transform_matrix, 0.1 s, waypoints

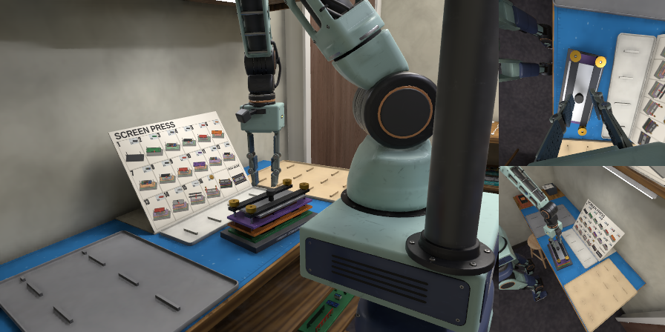R 378 -138 148, 1 0 -100, 94 33 1, 37. Base. Camera -140 562 430, 60 -75 -28, -79 -62 -5
matrix: -0.333 0.943 0.008 0.378 0.943 0.333 0.003 -0.138 0.000 0.009 -1.000 0.148; gripper: 0.037
base: 0.000 0.000 0.000

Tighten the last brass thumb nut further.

matrix: -0.868 0.497 -0.001 0.359 0.497 0.868 0.005 -0.179 0.004 0.004 -1.000 0.148
